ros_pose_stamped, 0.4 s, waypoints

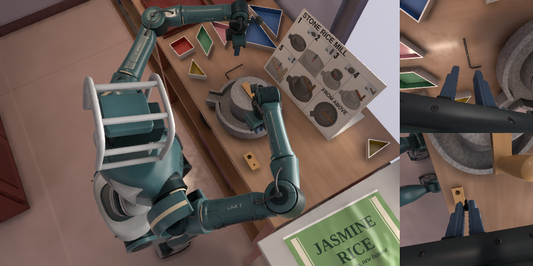R 424 -77 964, -1 0 -100, 100 2 -1, 9. L 558 286 911, -1 1 -100, -39 -92 0, 26. Base. Camera 42 -441 2027, 17 39 -91, 87 -48 -4
right_pose: {position: {x: 0.4235, y: -0.0767, z: 0.9636}, orientation: {x: -0.700, y: -0.714, z: 0.005, w: 0.004}}
right_gripper: {position: 0.0086}
left_pose: {position: {x: 0.5585, y: 0.2861, z: 0.9109}, orientation: {x: -0.980, y: 0.197, z: 0.003, w: 0.002}}
left_gripper: {position: 0.0259}
base: {forward: 0.0000, left: 0.0000, turn_left: 0.000}

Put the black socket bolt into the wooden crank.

right_pose: {position: {x: 0.4670, y: -0.0026, z: 1.0244}, orientation: {x: -0.542, y: -0.841, z: 0.002, w: 0.002}}
right_gripper: {position: 0.0000}
base: {forward: -0.0001, left: -0.0001, turn_left: 0.000}
